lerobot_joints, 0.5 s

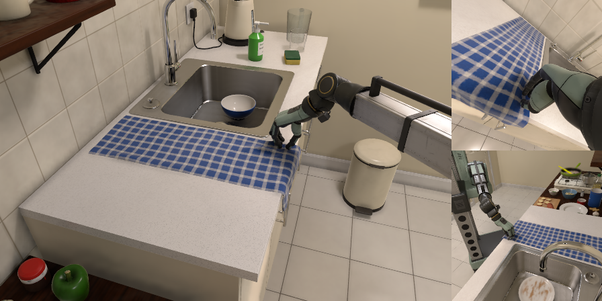R joints 91 86 130 131 29 -60 -52, 122 -732 925, 0 -1 -100, 67 -74 1, 10, tips 16 37 123, 21 60 124, 4 63 124, -13 60 122. Torso joints 669. Camera 680 -18 1564, -36 -72 -60, -89 45 0
{"j1.pos": 91.0, "j2.pos": 85.5, "j3.pos": 130.0, "j4.pos": 130.6, "j5.pos": 28.6, "j6.pos": -59.6, "j7.pos": -52.3, "grip.pos": 10, "thumb_x.pos": 15.9, "thumb_y.pos": 36.5, "thumb_z.pos": 122.6, "index_x.pos": 20.5, "index_y.pos": 60.0, "index_z.pos": 124.2, "middle_x.pos": 4.0, "middle_y.pos": 62.7, "middle_z.pos": 124.1, "ring_x.pos": -12.8, "ring_y.pos": 60.0, "ring_z.pos": 121.8, "t1.pos": 668.9}

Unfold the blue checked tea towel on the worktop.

{"j1.pos": 91.0, "j2.pos": 85.4, "j3.pos": 130.6, "j4.pos": 131.3, "j5.pos": 28.5, "j6.pos": -59.6, "j7.pos": -52.2, "grip.pos": 0, "thumb_x.pos": 18.8, "thumb_y.pos": 63.2, "thumb_z.pos": 109.8, "index_x.pos": 20.6, "index_y.pos": 43.6, "index_z.pos": 118.2, "middle_x.pos": 4.0, "middle_y.pos": 53.9, "middle_z.pos": 121.2, "ring_x.pos": -12.7, "ring_y.pos": 57.1, "ring_z.pos": 121.8, "t1.pos": 668.7}
